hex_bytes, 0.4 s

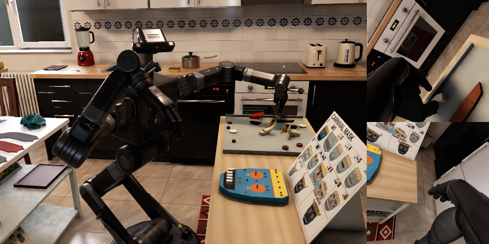R -67 360 923, 0 100 0, 83 0 -56, 96, tips 15 -12 123, 21 106 124, 4 106 125, -13 107 122, -28 104 102. L 536 591 1767, -11 99 12, -44 6 -90, 10, tips 15 -28 124, 15 -63 125, 7 -44 74, -10 -40 66, -22 -39 59. Base. Camera 651, -1 34 94, 100 3 0

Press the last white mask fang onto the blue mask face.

80080080080080080000080080080080080080080080080080080080080080080080D80680286A78B9C1E8580080980B7F57D880D7F48018008017F8804800800800800800800
